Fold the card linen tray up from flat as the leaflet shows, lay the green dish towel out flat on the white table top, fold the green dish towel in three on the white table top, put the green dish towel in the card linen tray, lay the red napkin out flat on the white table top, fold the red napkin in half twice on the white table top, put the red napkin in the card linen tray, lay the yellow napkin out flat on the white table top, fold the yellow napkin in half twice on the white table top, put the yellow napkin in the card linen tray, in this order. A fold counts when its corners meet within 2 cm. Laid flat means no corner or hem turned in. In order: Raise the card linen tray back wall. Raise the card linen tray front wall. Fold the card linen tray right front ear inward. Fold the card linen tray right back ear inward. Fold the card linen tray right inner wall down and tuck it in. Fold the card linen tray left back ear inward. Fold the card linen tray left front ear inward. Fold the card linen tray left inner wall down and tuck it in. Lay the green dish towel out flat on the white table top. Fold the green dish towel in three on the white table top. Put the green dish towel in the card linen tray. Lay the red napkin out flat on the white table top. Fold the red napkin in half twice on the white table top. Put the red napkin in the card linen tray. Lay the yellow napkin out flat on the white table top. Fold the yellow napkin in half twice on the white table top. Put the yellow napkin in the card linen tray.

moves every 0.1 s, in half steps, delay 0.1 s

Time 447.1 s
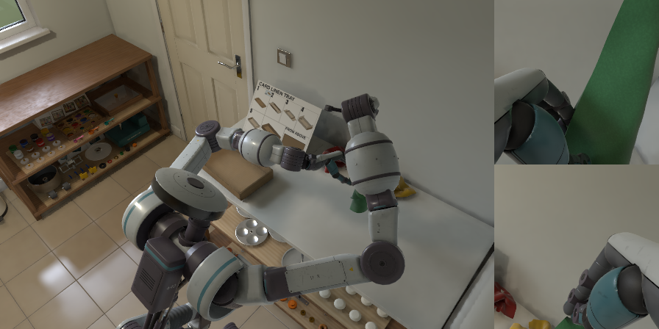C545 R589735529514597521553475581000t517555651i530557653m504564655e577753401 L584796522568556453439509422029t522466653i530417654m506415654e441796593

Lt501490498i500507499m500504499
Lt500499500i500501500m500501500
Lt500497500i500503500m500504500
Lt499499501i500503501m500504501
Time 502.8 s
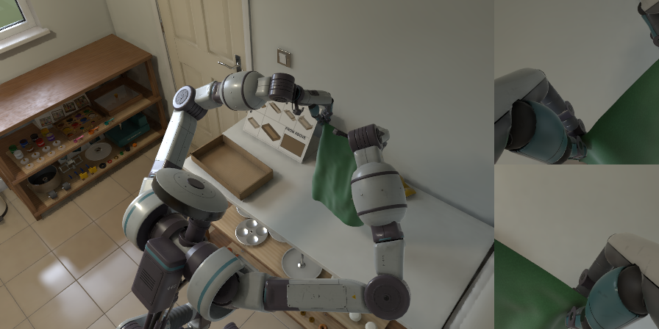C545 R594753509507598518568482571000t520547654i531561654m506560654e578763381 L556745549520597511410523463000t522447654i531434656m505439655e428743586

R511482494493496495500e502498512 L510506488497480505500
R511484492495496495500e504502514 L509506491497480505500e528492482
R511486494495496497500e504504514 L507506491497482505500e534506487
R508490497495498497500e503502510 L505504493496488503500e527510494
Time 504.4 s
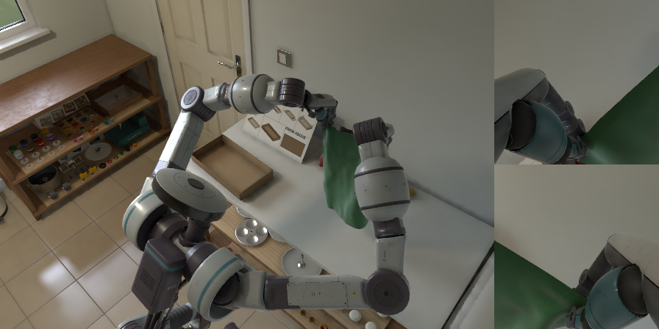C545 R597748507511599513564483575000t520547654i531561654m506560654e578762385 L558747547514599509419517444000t522447654i531434656m505439655e436742581

hold
hold
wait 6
R484500502502500500500 L494502513500504500500
R468502505502502498500 L487502524500510500500
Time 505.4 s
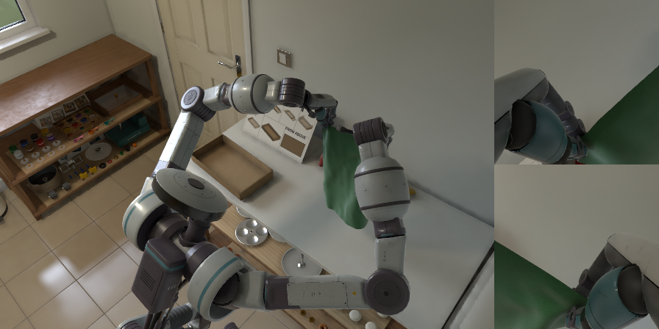C545 R597748507511599513564483575000t520547654i531561654m506560654e578762385 L558747547514599509418517445000t522447654i531434656m505439655e436742581

R459502508502504498500 L484504531500512500500
R455502511502504498500 L482504531500514500500
R457502509504506497500 L482504531500514498500
R457504507503506495500 L484504529500516498500
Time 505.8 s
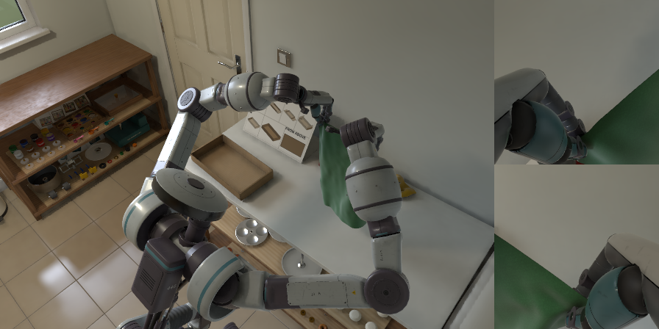C545 R589748508514598514566480573000t520547654i531561654m506560654e578762385 L555748553515599508414517452000t522447654i531434656m505439655e432746585

R455504509501504496500 L484506529500516500500
R453504511502504498500e497486507 L484504531498516500500
R449504512502506498500 L483502533498516500500e468518517
R443504513503506495500 L481502533500516500500
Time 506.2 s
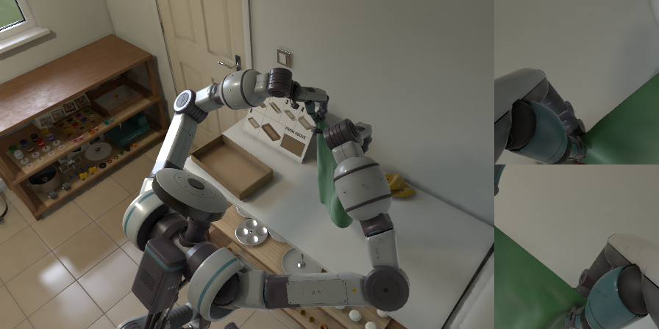C545 R580749510517597516568477570000t520547654i531561654m506560654e578760386 L552749559516598506409517462000t522447654i531434656m505439655e426751590

R440502515503506495500 L481502533500518498500
R442502517504506497500 L483504535500520498500
R441506521502506498500 L483504537500520498500
R439506521503506495500e495474531 L483504537500520500500
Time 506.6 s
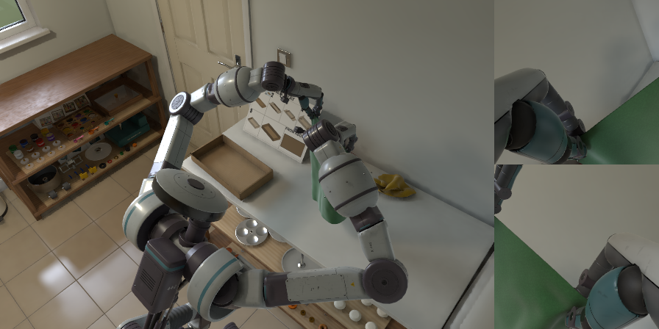C545 R568750514520596518570473566000t520547654i531561654m506560654e578757390 L548749566518598505405519475000t522447654i531434656m505439655e420756593

R437504522503506495500e493470533 L481502537498520500500
R432502520503506495500e492468540 L481502533498520500500
R430502521503506495500e491468546 L481504533500520498500
R431504523503506495500e489466550 L483504533500522498500
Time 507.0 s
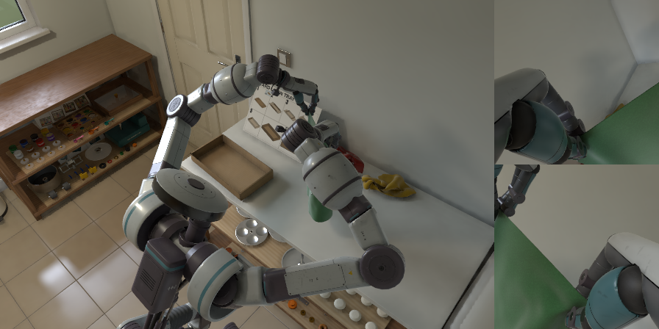C545 R554750518525595519572469562000t520546654i531561654m506560654e576752398 L545750573518598502402518489000t521447654i531434656m505439655e416761596

R431504525503506495500e488466554 L485506533500522500500
R433504524503506495500e484464557 L485504533500522500500t502481493
R435504526503506495500e481466560 L484506531500520500500
R435504526503506495500e479464562 L484504527498520500500
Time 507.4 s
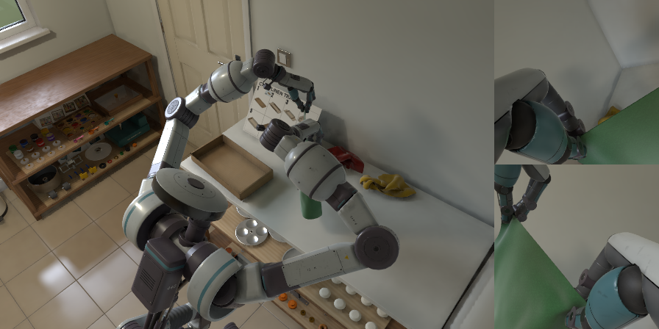C545 R541751523529593521574465557000t520546654i531561654m506560654e574745408 L541751579519598499402519504000t521447654i531434656m505438655e413766598

R435506526503506495500e477464562 L484504525498520500500
R435504526503506495500e473464563 L483502523500520498500
R439504525502506498500e471468563 L485506522500518498500
R441502525502506498500e471468561 L485504521500516500500
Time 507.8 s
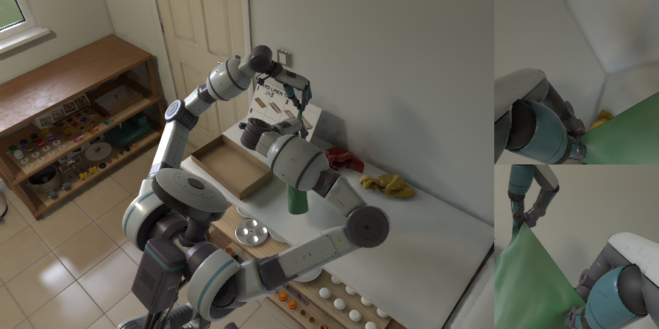C545 R528752529533592521575461553000t520546654i531561654m506560654e570737421 L538752584520598496404520518000t521447654i531434656m505438655e412770599

R447502526503506495500e470470557 L485504521500516500500
R451504524503504495500e470474553 L487504518500516500500
R453504523504504497500e471478551 L488504516500514500500
R455504525502504498500e471478549 L490502514500514500500
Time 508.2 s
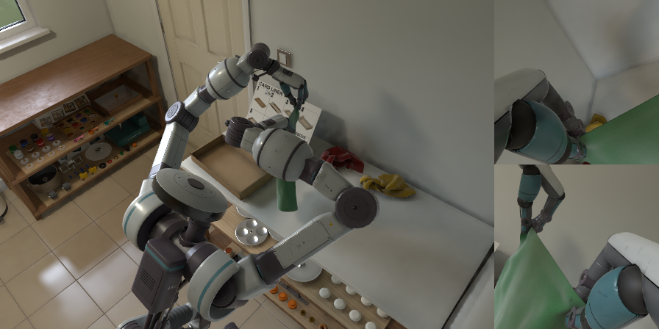C545 R517753534536591522576458549000t520546654i531561654m506560654e564732433 L535752588520598494407521529000t521447654i531434656m505438655e412773600

R457504525502504498500 L488504512500514500500
R459504522501504496500 L488504514500512500500
R461502522 L490502512500512502500
R463502522504502497500e469476533 L491504509500512502500
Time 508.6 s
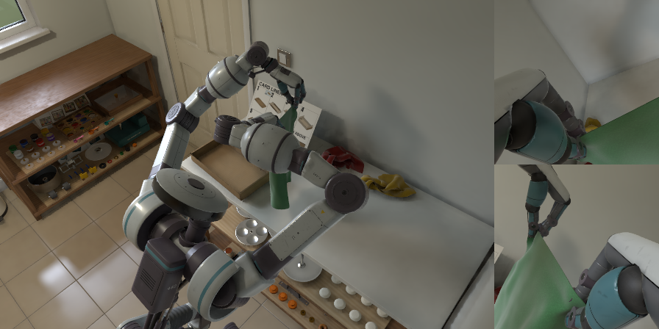C545 R509754539539590522577456546000t520546654i531561654m506560654e557727443 L532753590519598492410521538000t521447654i531434656m505438655e412774600

R465500520504502497500e463470526 L493504509500512500500
R466500517504502497500e465470522 L491502509500510500500
R477500512e478482513
R490498503500500500500e490492503
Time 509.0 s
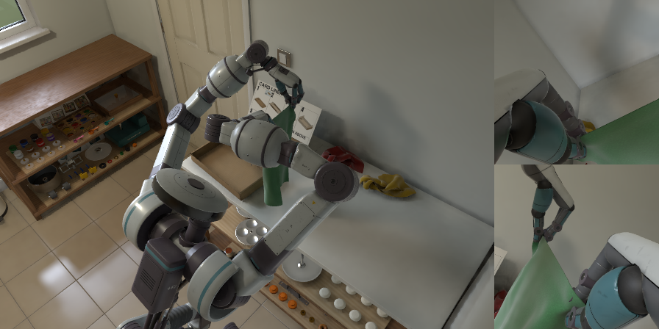C545 R502754544541588523577453543000t520546654i531561654m506560654e551722450 L530753592519598490413521545000t521447654i531434656m505438655e413775600

hold
hold
hold
hold
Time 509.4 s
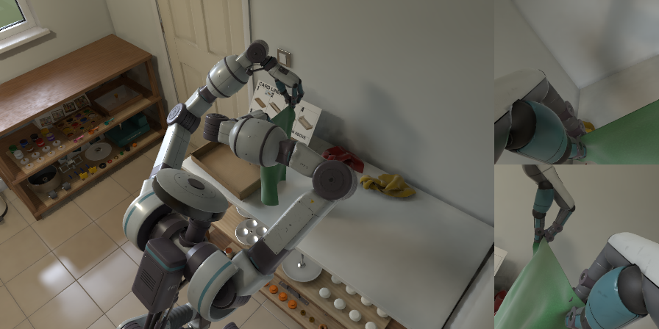C545 R501754544541589522577454543000t520546654i531561654m506560654e549721450 L531753592518598490413521545000t521447654i531434656m505438655e413775600

hold
L500500502
hold
hold
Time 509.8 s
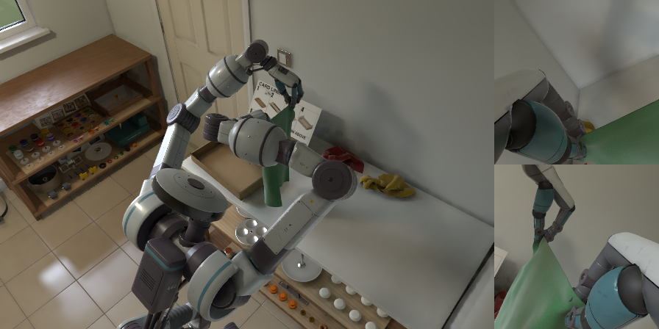C545 R501754544541589522577454543000t520546654i531561654m506560654e549721450 L530753592518598490413521545000t521447654i531434656m505438655e413775600

hold
hold
hold
hold
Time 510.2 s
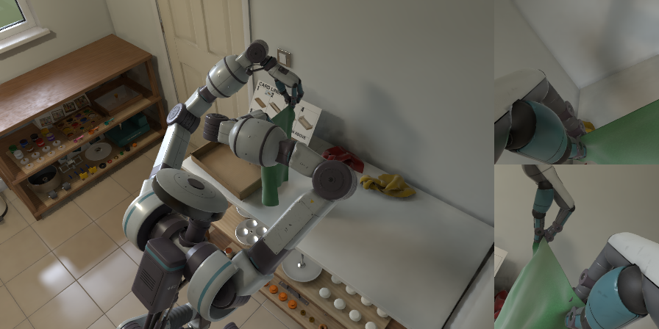C545 R501754544541589522577454543000t520546654i531561654m506560654e549721450 L530753592518598490413521545000t521447654i531434656m505438655e413775600

hold
hold
hold
hold
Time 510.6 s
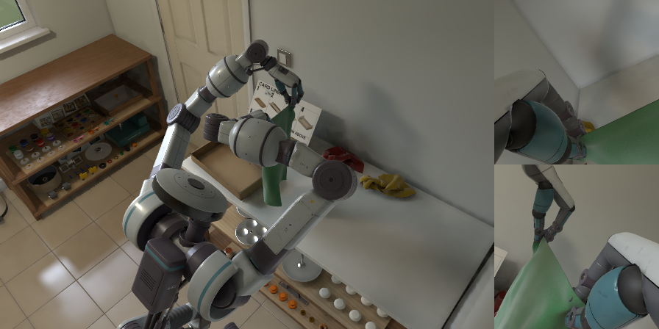C545 R501754544541589522577454543000t520546654i531561654m506560654e549721450 L530753592518598490413521545000t521447654i531434656m505438655e413775600

hold
hold
hold
hold
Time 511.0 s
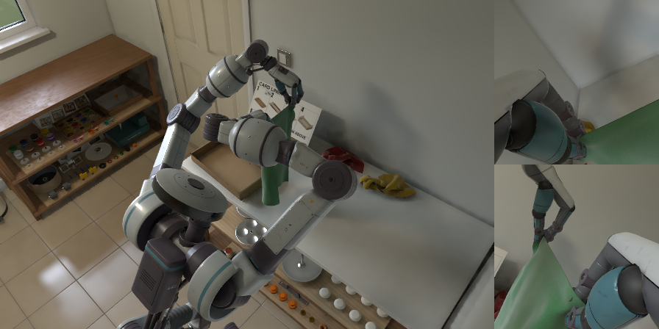C545 R501754544541589522577454543000t520546654i531561655m506560654e549721450 L530753592518598490413521545000t521447654i531434656m505438655e413775600

hold
hold
hold
hold
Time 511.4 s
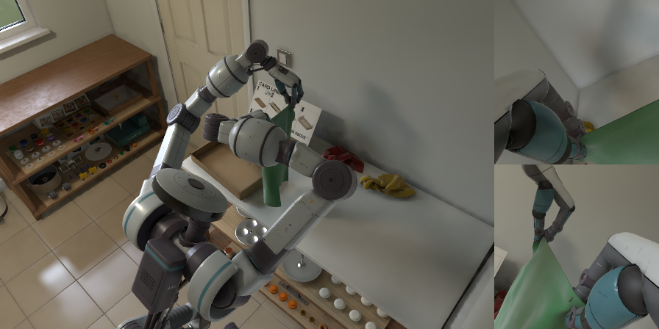C545 R501754544541589522577454543000t520546654i531561655m506560654e549721450 L530753592518598490413521545000t521447654i531434656m505438655e413775600

hold
hold
hold
hold
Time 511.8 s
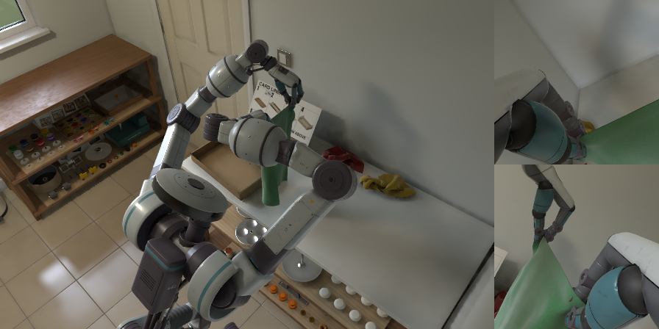C545 R501754544541589522577454543000t520546654i531561655m506560654e549721450 L530753592518598490413521545000t521447654i531434656m505438655e413775600

hold
hold
hold
R502500500503504506500
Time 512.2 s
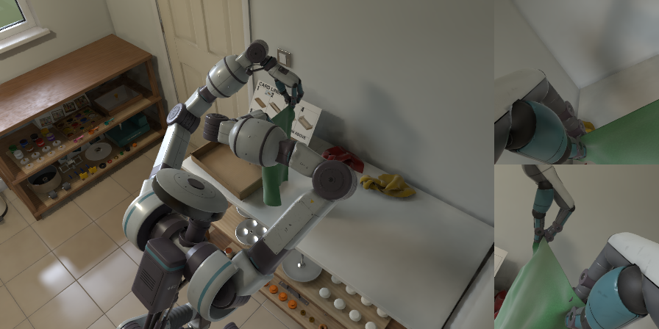C545 R501754544541589522577454543000t520546654i531561655m506560654e549721450 L530753592518598490413521545000t521447654i531434656m505438655e413775600

R502500500508508511500e499498496
R504502497508512515500e499494492 L502502502
R504500497508514515500e499494492
R504500497509514517500e501496494
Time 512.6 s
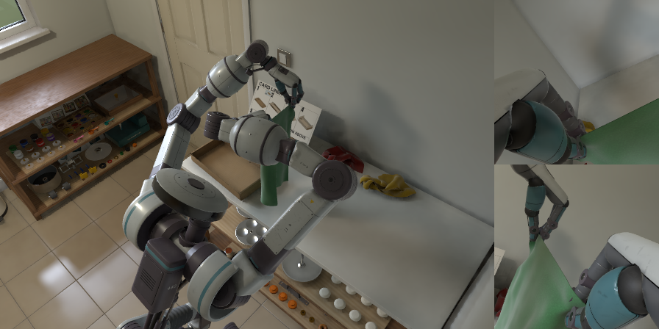C545 R501754544535591524583458536000t521546654i531561655m506560654e549721450 L530754592518598490413521545000t521447654i531434656m505438655e413775600

R502500498511514519500e501498494 L500502500
R504500497511516521500e503500493
R504502497512518523500e503502495 L502502498
R504500499512520524500e506504497
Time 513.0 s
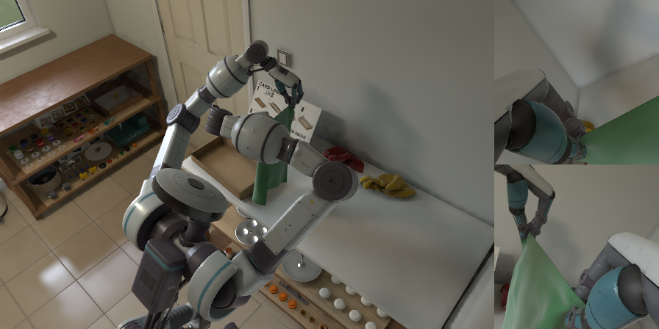C545 R502754544526593527592468523000t521546654i531561654m506560654e549721449 L530754592518598491413521545000t521447654i531434656m505438655e413776600

R504500499514522524500e508508499 L502502498
R506502499514522524500e510510498
R506502499514522526500e512512498 L500502500
R504502497514522526500e514514498 L500502500
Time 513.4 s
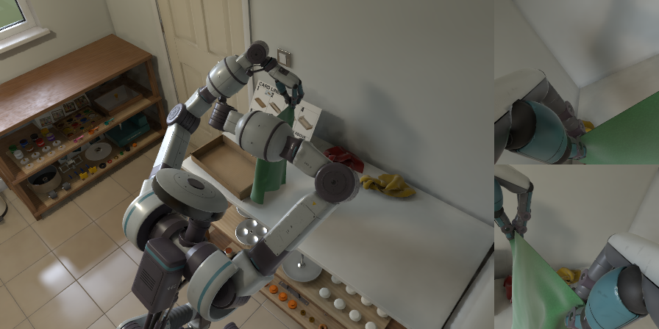C545 R502755544514593534598483506000t521546654i531561654m506560654e551722448 L531754592518598491413521545000t521447654i531434656m505438655e413776600

R504502497512522524500e514516498 L502504500
R504502497512520523500
R504502499512518523500 L500502500
R504502497511518521500 L500500498
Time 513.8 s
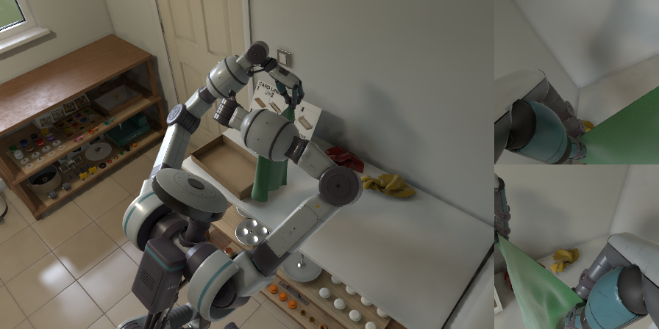C545 R502755544503591541600501490000t520546654i531561654m506560654e554725448 L531755592518598490413521545000t521447654i531434656m505438655e413776600

R504502497511518521500 L500502498
R502502498509516519500
R502502498509514517500
R502502500508512515500
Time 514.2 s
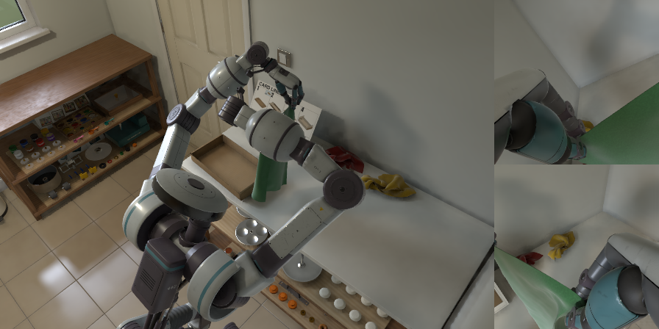C545 R502755544496588548596516479000t520546654i531561654m506560654e556728447 L531755591518598491413521545000t521447654i531434656m505438655e413776601

R502502500506510513500 L500502500
R502502498503506510500
hold
R500500500
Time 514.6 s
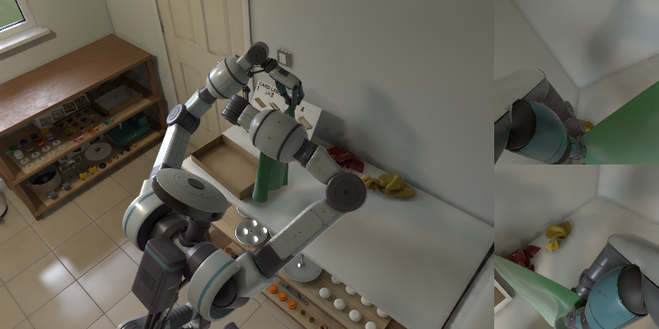C545 R503756543492585552593525474000t520546654i531561654m506560654e558730447 L531755591518598491413521545000t521447654i531434656m505438655e413776601

hold
hold
hold
hold
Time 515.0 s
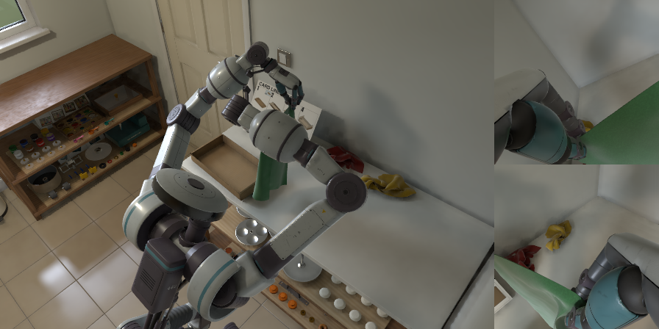C545 R503756544492585552593525474000t520546654i531561654m506560654e558731446 L531755591518598490413521545000t521447654i531434656m505438655e413776601

hold
hold
hold
hold
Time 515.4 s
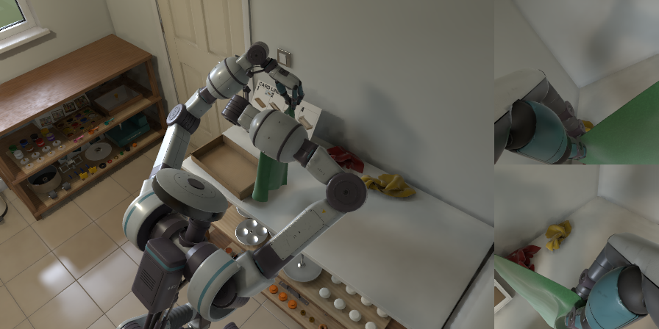C545 R503756544492585552593525474000t520546654i531561654m506560654e558731446 L531755591518598490413521545000t521447654i531434656m505438655e413776601

hold
hold
hold
hold
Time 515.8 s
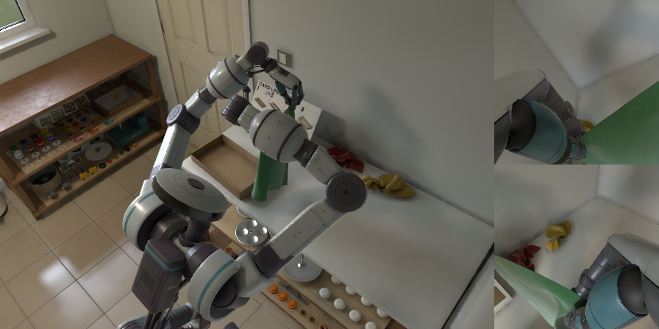C545 R503756544492585552593525474000t520546654i531561654m506560654e558731446 L531755591518598490413521545000t521447654i531434656m505438655e413776601

hold
hold
hold
hold
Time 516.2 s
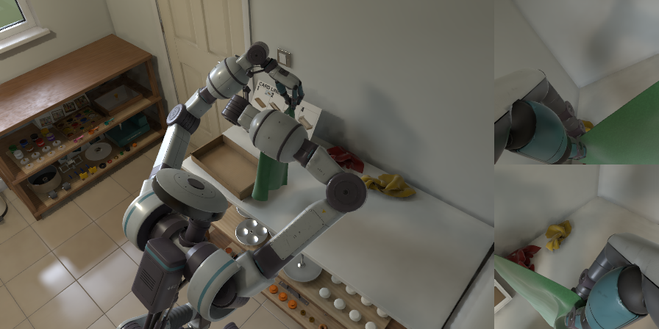C545 R503756544492585552593525474000t520546654i531561654m506560654e558731446 L531755591518598490413521545000t521447654i531434656m505438655e413776601

hold
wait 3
R502500498 L504500497 B500501500
R505500493 L507500493 B500504500
R510500488 L510500488 B500507500
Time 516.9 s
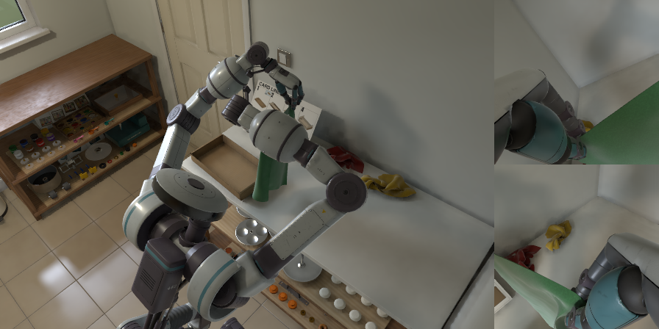C545 R503756544492585552593525474000t520546654i531561654m506560654e558731446 L531755591518598490413521545000t521447654i531434656m505438655e413776601

R512500488 L512500486 B500510500
R514500486 L514500486 B500512500
R518500483e510500474 L518500483e512492496 B500514500
R521500479 L519500481 B500515500
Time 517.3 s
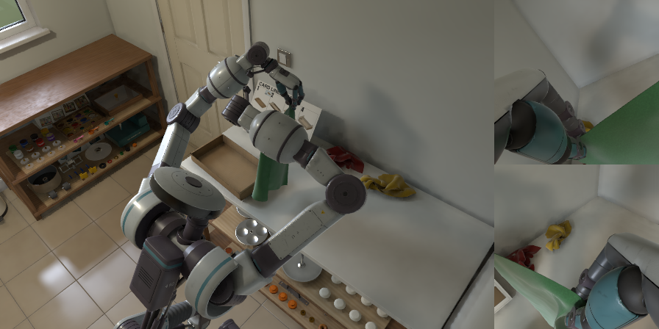C545 R503756543492585552593525474000t520546654i531561654m506560654e558732446 L531755591518598491413521545000t521447654i531434656m505438655e412776603

R521500477 L521500477 B500516500
R521500477 L521500477 B500515500
R521500481 L521500481 B500515500
R519500481 L519500481 B500514501
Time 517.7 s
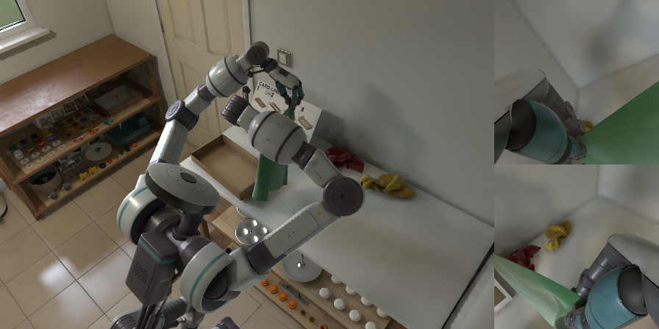C545 R502756543492585552593525474000t520546654i531561654m506560654e556733445 L531755591518598491413520545000t521447654i531434656m505438655e411775607

R518500483 L518500483 B500512500
R512500486 L512498486 B500510500
R510500488 L510498488 B500508500
R509500493 L507500493
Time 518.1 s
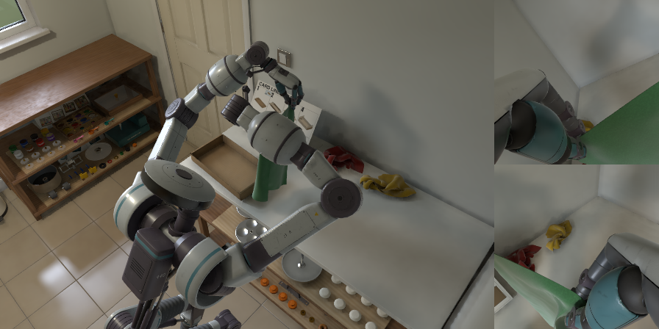C545 R502756544492585552594524474000t520546654i531561654m506560654e555734444 L530755592518598490413521545000t521447654i531434656m505438655e410775609

B500502500
R502500498
L502500498
hold
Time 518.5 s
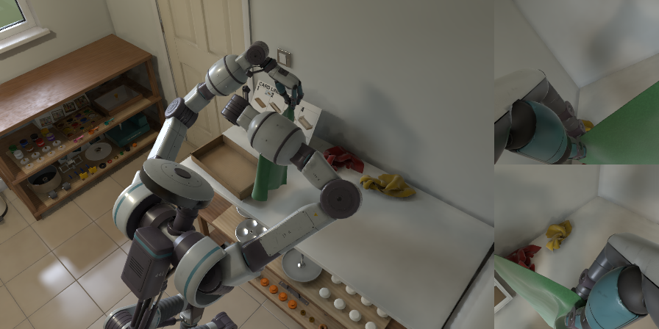C545 R502756544492585552593525474000t520546654i531561654m506560654e554735444 L530755592518598490413521545000t521447654i531434656m505438655e410775610

hold
hold
hold
hold
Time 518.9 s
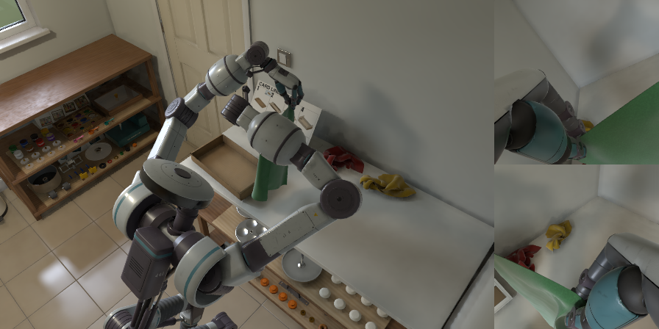C545 R502756544492585552593524474000t520546654i531561654m506560654e554735444 L530755592518598491413521545000t521447654i531434656m505438655e410775610

hold
hold
hold
hold
hold
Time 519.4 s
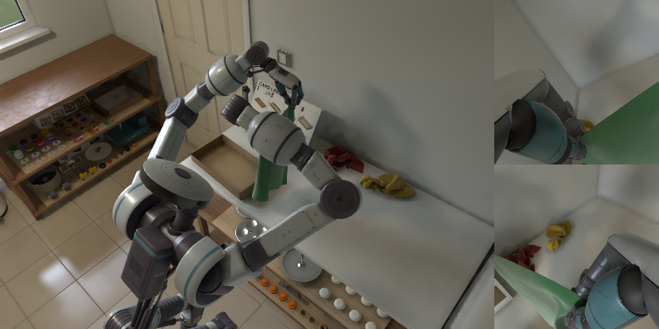C545 R502756544492585552593524474000t520546654i531561654m506560654e554735444 L530755592518598491413521545000t521447654i531434656m505438655e410775610

hold
R502500498 L500500498
R510500486500496498500 L502500490500496500500
R520500473497492496500 L505500479500494500500
R527498462497490494500 L508498472502492500500
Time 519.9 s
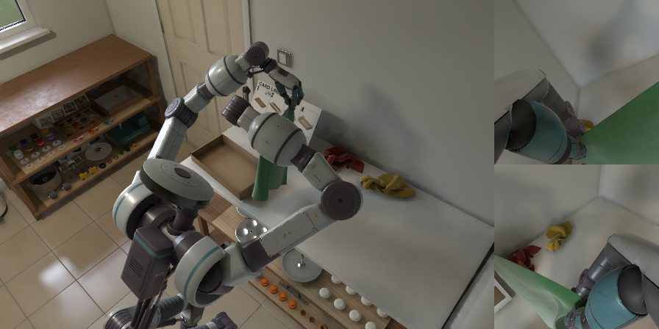C545 R503756542492585551594524476000t520546654i531561654m506560654e555735443 L531756591518598491412521543000t521447654i531434656m505438655e410775610

R528498459497490494500 L510498470502492500500
R527498462497490494500 L508498472500492500500
R527500464495490495500 L508500472500492500500
R531500463495490495500 L508500472500490500500
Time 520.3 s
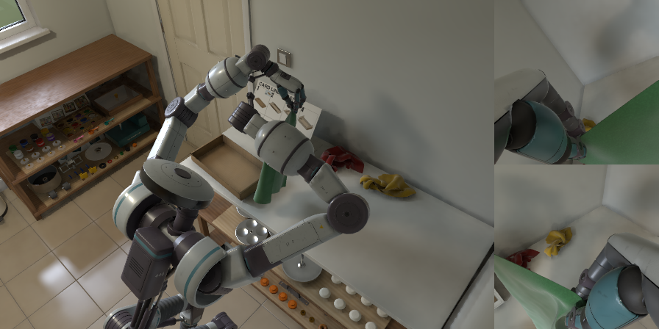C545 R509756534492587549597519482000t520546654i531561654m506560654e558738434 L532755585519598492410520538000t521447654i531434656m505438655e410774610

R532500459497488494500e514516443 L507500469500490500500
R534498454497488492500e513518439 L507500465500490500500
R535498452497488492500e511520440 L506500463502490500500
R535500454495488493500e511526440 L508500462502490500500
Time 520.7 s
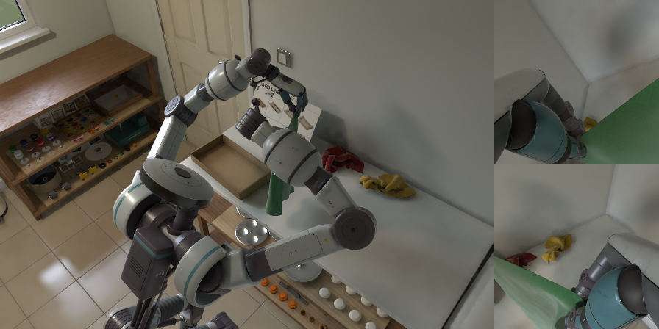C545 R516756525492589546599514490000t520546654i531561654m506560654e561742423 L534755578519598494407520532000t521447654i531434656m505438655e410772610

R539500454495486493500e511528438 L510498462502488498500e501482496
R539502452495486493500e510530436 L510502458500488500500e501480496
R539500452495484493500e508530432 L509498454500488500500
R541502449495484491500 L509502452500488500500
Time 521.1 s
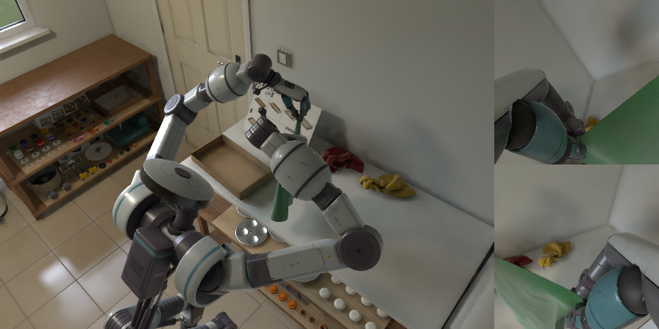C545 R524756515492591542600509500000t520547654i531561654m506560654e563748410 L536755570520598497405520524000t521447654i531434656m505438655e410769609

R544500447495484491500 L511502450502486500500
R546500446495484491500 L510498448502486500500
R546500446495482491500 L512500446502486500500
R548500444495482491500 L510500444502486500500e514470488
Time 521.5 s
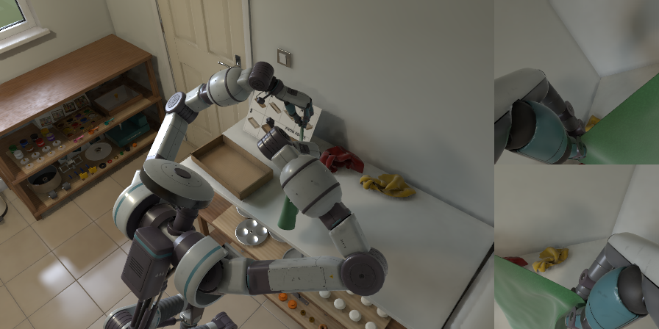C545 R533756504493593537599502512000t520547654i531561654m506560654e564755396 L538755560520598500403520515000t521447654i531434656m505438655e413765607

R548498444495482491500 L510500444502484500500e516468485
R550496444495482491500 L511500440500484500500e522466483
R552498444494482489500 L513504437500484500500
R554498441494480489500 L513500437502484500500
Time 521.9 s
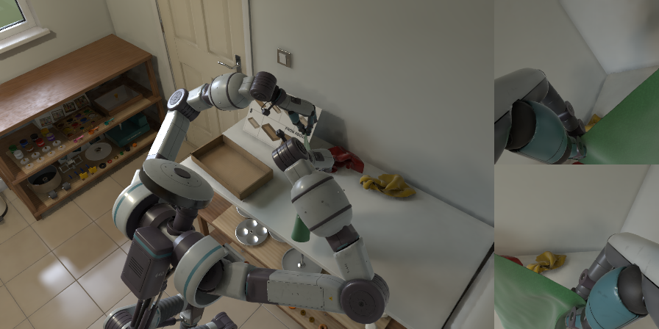C545 R543756493495594532597496525000t520547654i531561654m506560654e563763381 L540756548520598502402519504000t521447654i531434656m505438655e417759604

R554502441494480489500 L510502434502484500500
R556500441494480489500 L510500432502482500500
R556498441494480489500 L512500429502482500500
R556500441495480491500 L514498431502484500500e539456462
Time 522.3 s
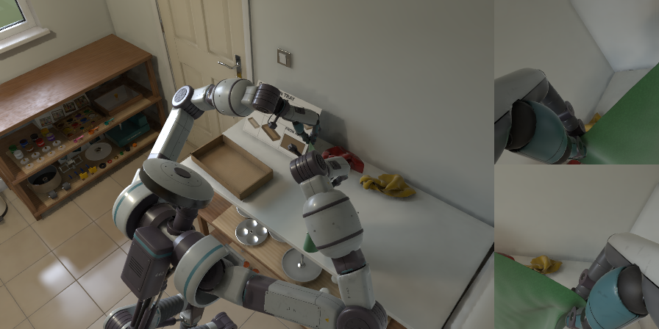C545 R554756480499596527592490539000t520547654i531561654m506561654e559772367 L542756534519598506402520492000t521447654i531434656m505439655e423752599

R554500443495482491500 L516498431502484500500e540454457
R552500444494480489500 L514496431502484500500e541456453
R550498446494480489500e470524448 L512498429502484500500e543458451
R550502446494480489500 L512500429502484500500e545460451
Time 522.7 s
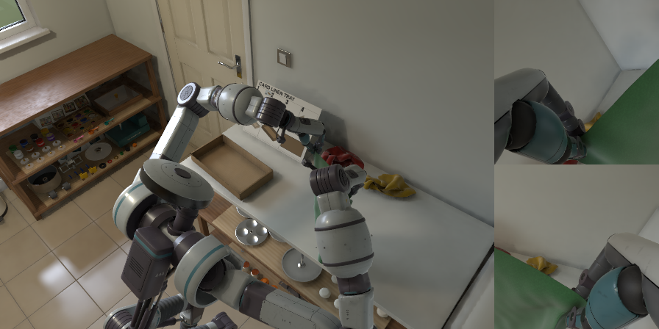C545 R566756468502597523584486552000t519547654i531561654m506561654e553780355 L545756520518598509404520481000t521447654i531434656m505439655e432743591

R549500448494482489500 L511500427502484500500e544460447
R547504450494482489500m500495497 L512504429502484500500e544464445
R546502455495484491500 L514506433502484502500e544468445
R544500459495484491500 L515500437502486500500e542466443
